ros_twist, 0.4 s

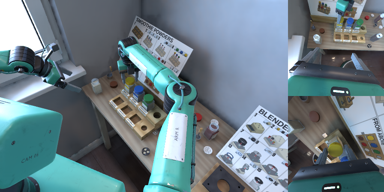R 703 93 946, 0 0 -100, 58 -81 0, 57. L 490 262 1067, 50 -37 -79, -60 -80 0, 110. Base. Camera 64 -219 1624, 62 22 -75, 36 -93 2

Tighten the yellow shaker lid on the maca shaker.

right_twist: {linear: {x: 0.001, y: 0.000, z: -0.001}, angular: {x: 0.00, y: 0.01, z: 0.00}}
right_gripper: {position: 0.051}
left_twist: {linear: {x: 0.000, y: 0.000, z: 0.000}, angular: {x: 0.00, y: 0.00, z: 0.00}}
left_gripper: {position: 0.110}
cmd_vel: {linear: {x: 0.000, y: 0.000}, angular: {z: 0.000}}
